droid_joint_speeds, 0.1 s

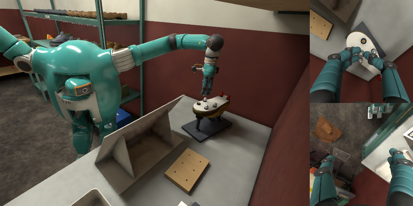R joints -5 147 35 84 -35 101 114, 364 -306 468, 0 0 -100, 0 100 0, 126, tips 0 -75 146, 12 74 147, -12 74 147. L joints 104 141 -94 99 -77 97 148, 159 649 256, 0 0 -100, -98 20 0, 7, tips 0 14 145, 12 -9 146, -12 -12 146. Torso joints 479. Base. Camera 850 334 600, -86 8 -51, 7 100 4

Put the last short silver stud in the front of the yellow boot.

[0.00, 0.00, 0.00, 0.01, 0.00, 0.00, 0.01, 0.00, 0.000, 0.000, 0.000, 0.000, 0.000, 0.000, 0.000, 0.000, 0.000, -0.15, 0.05, 0.01, 0.04, 0.06, -0.10, 0.53, 1.00, 0.000, 0.000, 0.000, 0.000, 0.000, 0.000, 0.000, 0.000, 0.000, 0.001, 0.000, 0.000, 0.00]
